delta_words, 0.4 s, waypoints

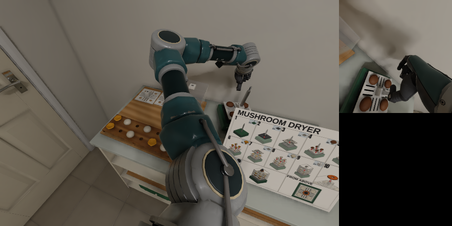R 358 392 584, 23 97 -8, 33 0 94, 30, tips 16 16 107, 16 78 108, 6 43 74, -10 40 66, -22 39 59. Base. Head -68 45. Camera 613, 0 71 70, 100 0 0

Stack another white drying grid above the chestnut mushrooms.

R up 1 tipaway 0 open 11t502491512i501512513m499505522r500501499l500500500 B500500500
